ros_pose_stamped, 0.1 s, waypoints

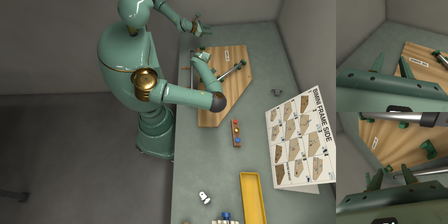R 427 48 118, 41 56 -72, -56 -47 -68, 51. L 536 321 131, 89 5 -45, -1 -99 -13, 41. Base. Camera 133 -798 1026, -1 53 -85, 97 -20 -14
right_pose: {position: {x: 0.4270, y: 0.0481, z: 0.1180}, orientation: {x: -0.853, y: 0.364, z: -0.083, w: 0.365}}
right_gripper: {position: 0.0512}
left_pose: {position: {x: 0.5358, y: 0.3213, z: 0.1306}, orientation: {x: -0.851, y: 0.038, z: -0.521, w: 0.052}}
left_gripper: {position: 0.0405}
base: {forward: 0.0000, left: 0.0000, turn_left: 0.000}

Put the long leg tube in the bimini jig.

right_pose: {position: {x: 0.4064, y: 0.0717, z: 0.1217}, orientation: {x: -0.909, y: 0.045, z: -0.176, w: 0.376}}
right_gripper: {position: 0.0517}
left_pose: {position: {x: 0.5361, y: 0.3211, z: 0.1299}, orientation: {x: -0.851, y: 0.034, z: -0.521, w: 0.051}}
base: {forward: -0.0001, left: 0.0001, turn_left: 0.000}
